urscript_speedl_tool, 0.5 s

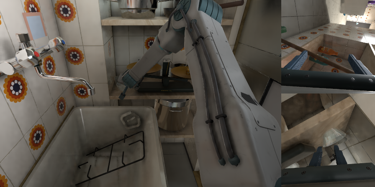R -73 378 804, -16 51 84, -92 -39 7, 31. L -198 601 -434, -18 35 -92, 0 -94 -35, 110. Head -46 29. Camera 1129, 0 48 88, 100 0 0

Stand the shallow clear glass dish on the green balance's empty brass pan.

speedl(in_tool([-0.005, -0.017, 0.076, 0.01, -0.02, -0.01]), a=5) # right
rq_move(182) # right
speedl(in_tool([0.000, 0.000, 0.000, 0.00, 0.00, 0.00]), a=5) # left
rq_move(0) # left
set_head([0.00, 0.00])
